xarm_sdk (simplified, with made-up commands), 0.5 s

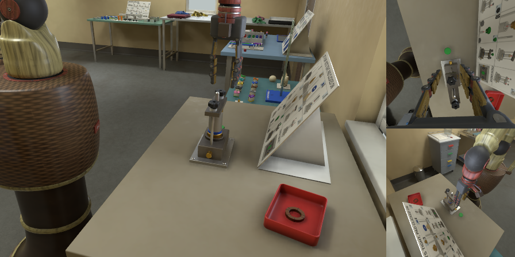R 620 -55 1007, 0 0 -100, 93 -38 0, 52. Base. Camera 495 -913 1263, 4 89 -44, 100 -3 3
arm.set_servo_cartesian([619.6, -54.9, 1007.5, -179.9, 0.3, 67.8])
arm.set_gripper_position(335)
base.move(0.0, 0.0, 0.0)

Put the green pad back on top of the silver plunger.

arm.set_servo_cartesian([625.6, -6.2, 906.8, -180.1, 0.1, 72.0])
base.move(0.1, -0.1, 0.0)
